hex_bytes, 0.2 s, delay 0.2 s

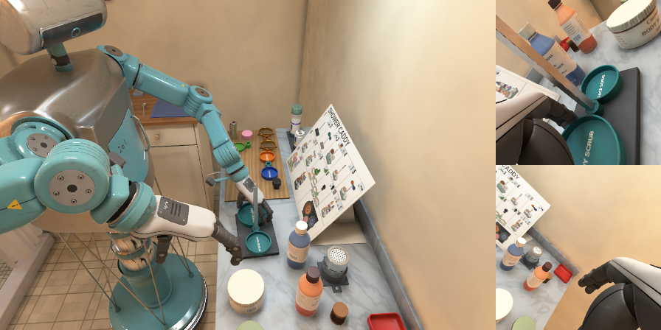R -91 404 257, 0 100 0, 100 0 5, 96, tips 15 -12 123, 21 106 124, 4 106 125. L -5 748 629, 0 100 1, -80 -1 60, 95, tips 15 10 123, 21 -101 126, 4 -100 125. Base. Camera 787, -2 65 76, 100 3 0

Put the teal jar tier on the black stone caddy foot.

80080080080080080000080080080080080080080080080080080080080080080000080A8267FA8057E87F97F97E37FE800800800
